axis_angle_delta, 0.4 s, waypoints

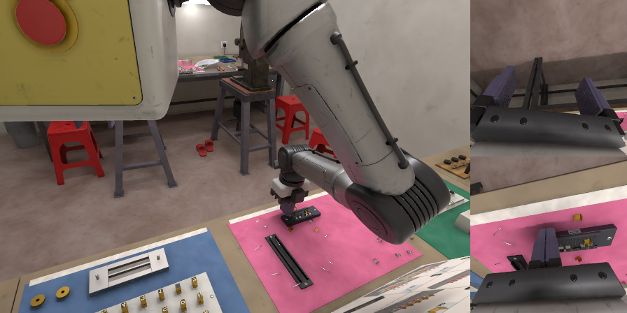R 236 -420 30, -1 0 -100, 32 -95 -1, 0. L 537 188 182, 0 0 -100, 0 -100 0, 94. Base. Camera -339 -189 554, 86 -11 -51, -10 -99 3

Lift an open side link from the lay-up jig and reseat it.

right position: 0.1 -0.4 0.3; rotation: -0.91 -0.33 0.24 0.3
left position: 0.0 -0.1 0.0
base: 0.0 0.0 0.0
